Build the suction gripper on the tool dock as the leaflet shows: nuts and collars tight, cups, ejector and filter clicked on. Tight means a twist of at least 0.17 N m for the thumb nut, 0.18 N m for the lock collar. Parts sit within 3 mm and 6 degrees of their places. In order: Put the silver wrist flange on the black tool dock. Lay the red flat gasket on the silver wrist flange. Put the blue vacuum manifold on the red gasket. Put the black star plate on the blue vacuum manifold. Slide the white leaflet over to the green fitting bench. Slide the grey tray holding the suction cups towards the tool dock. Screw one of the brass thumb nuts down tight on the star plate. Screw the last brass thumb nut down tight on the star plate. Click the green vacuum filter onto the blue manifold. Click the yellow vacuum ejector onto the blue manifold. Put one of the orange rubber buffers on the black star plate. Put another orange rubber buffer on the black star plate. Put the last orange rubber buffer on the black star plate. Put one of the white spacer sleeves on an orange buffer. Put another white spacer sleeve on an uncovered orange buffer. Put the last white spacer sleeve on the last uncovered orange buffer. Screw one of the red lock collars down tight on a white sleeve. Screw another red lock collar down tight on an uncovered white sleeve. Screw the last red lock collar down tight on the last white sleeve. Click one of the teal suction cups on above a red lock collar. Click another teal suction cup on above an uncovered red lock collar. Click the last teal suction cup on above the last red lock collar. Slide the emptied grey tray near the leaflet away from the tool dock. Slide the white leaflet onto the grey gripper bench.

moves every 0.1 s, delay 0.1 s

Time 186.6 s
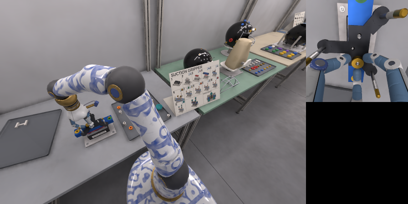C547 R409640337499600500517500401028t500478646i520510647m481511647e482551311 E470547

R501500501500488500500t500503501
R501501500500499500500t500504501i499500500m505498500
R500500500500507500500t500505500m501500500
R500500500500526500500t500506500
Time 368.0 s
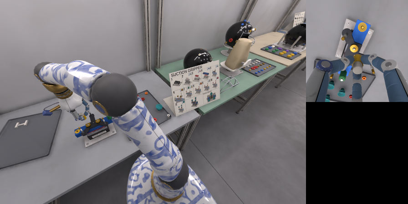C547 R407623336502600500464501593016t500485647i515508646m486508646e477549298 E470547

R479521481500509501500
R487526488500505501500
R494522495t500510495i487492493m511494494
R499513499t500511495i486491492m512493494
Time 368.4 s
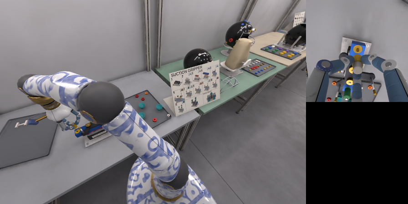C547 R397632328502600500478500597016t500485647i515508646m486508646e470553297 E470547

Rt500510495i488492493m510494495
R501501500500500500500t500508497i490493495m508495497
Rm508496496
hold
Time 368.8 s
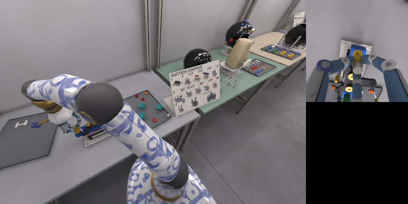C547 R397634328501600500478500597017t500485647i515508646m485508646e470553297 E470547

R499500500
R499502500
R499504500
R499504500
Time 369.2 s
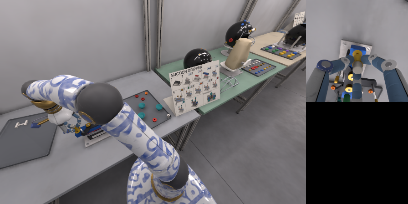C547 R397635328502600500478500597017t500485647i515509647m485509646e469554297 E470547

R500504501
R500504501
R500504500
R500503499m508495496
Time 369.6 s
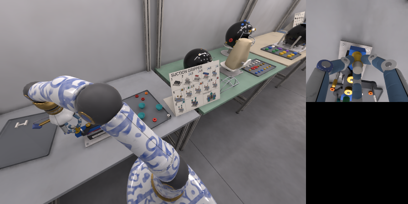C547 R397637328502600500478500597014t500486646i514507646m486508645e469554297 E470547

R501503500
R501503500t500508496i489494495m509495496
R500502500t500507497i491495496m508496497
hold
